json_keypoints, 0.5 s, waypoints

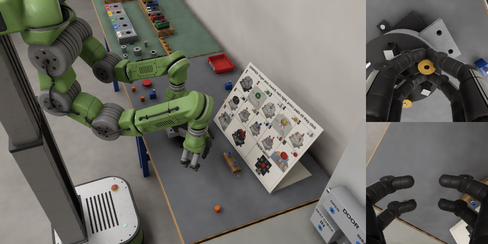R 425 -399 123, 0 0 -100, 76 65 0, 29, tips 18 -23 130, 18 23 131, -18 23 131, -18 -23 130. L 450 -149 105, 1 0 -100, -80 60 0, 0, tips 19 4 147, 18 -7 146, -18 -5 147, -18 6 147. Base. Camera 135 -1057 1012, 25 67 -70, 94 -35 -1
{"right": {"points": [425.1, -399.2, 243.1, 406.1, -415.0, 123.1, 443.4, -383.0, 123.0], "thumb": [18.5, -22.6, 130.4], "index": [18.4, 22.6, 130.9], "middle": [-18.4, 22.7, 130.8], "ring": [-18.4, -22.5, 130.4]}, "left": {"points": [449.2, -149.5, 225.1, 441.9, -143.5, 105.1, 457.9, -155.4, 105.2], "thumb": [19.0, 3.7, 146.7], "index": [18.4, -7.4, 146.5], "middle": [-18.4, -5.0, 146.8], "ring": [-18.4, 5.9, 146.7]}, "base": [0.0, 0.0, 0.000]}

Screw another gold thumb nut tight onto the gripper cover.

{"right": {"points": [425.3, -399.2, 243.0, 406.3, -415.0, 123.1, 443.6, -383.1, 123.0], "thumb": [18.5, -23.0, 130.7], "index": [18.4, 23.0, 131.3], "middle": [-18.4, 22.9, 130.0], "ring": [-18.4, -22.2, 130.7]}, "left": {"points": [450.5, -149.5, 220.8, 440.6, -147.2, 100.8, 460.2, -152.6, 100.8], "thumb": [18.0, -4.3, 142.7], "index": [18.4, 4.6, 141.5], "middle": [-18.4, 8.0, 140.8], "ring": [-18.4, -7.1, 140.7]}, "base": [0.1, 0.1, 0.000]}
